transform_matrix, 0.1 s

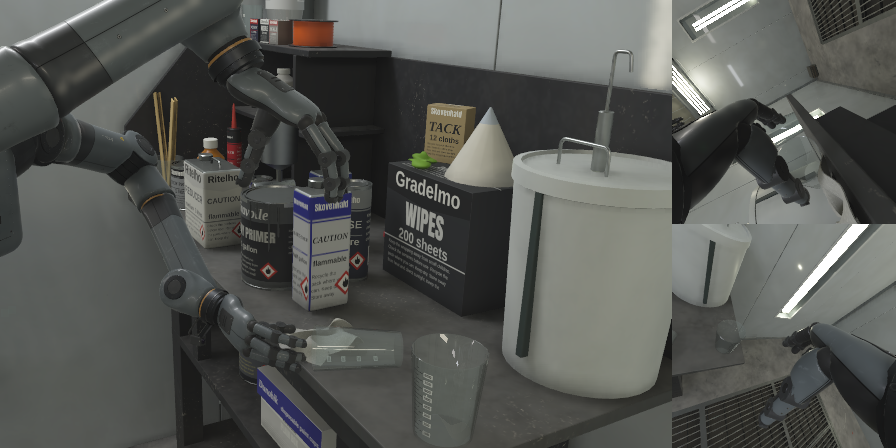R 595 38 401, 0 0 -100, 100 0 0, 96, tips 17 -13 122, 29 106 124, 6 107 125, -18 107 121. L 514 289 49, 89 39 -23, -41 91 -1, 96, tips 17 15 121, 29 -104 124, 6 -109 124, -18 -109 120. Camera 857 -715 598, -25 92 -30, 96 27 3
right matrix: -0.001 1.000 -0.001 0.595 1.000 0.001 0.000 0.038 0.000 -0.001 -1.000 0.401; gripper: 0.096; thumb: 0.017 -0.013 0.122; index: 0.029 0.106 0.124; middle: 0.006 0.107 0.125; ring: -0.018 0.107 0.121
left matrix: -0.204 -0.407 0.891 0.514 -0.097 0.914 0.395 0.289 -0.974 -0.006 -0.226 0.049; gripper: 0.096; thumb: 0.017 0.015 0.121; index: 0.029 -0.104 0.124; middle: 0.006 -0.109 0.124; ring: -0.018 -0.109 0.120

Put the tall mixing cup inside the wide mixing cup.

left matrix: -0.207 -0.378 0.902 0.531 -0.090 0.926 0.368 0.301 -0.974 -0.005 -0.226 0.044; index: 0.029 -0.108 0.122; middle: 0.006 -0.109 0.123
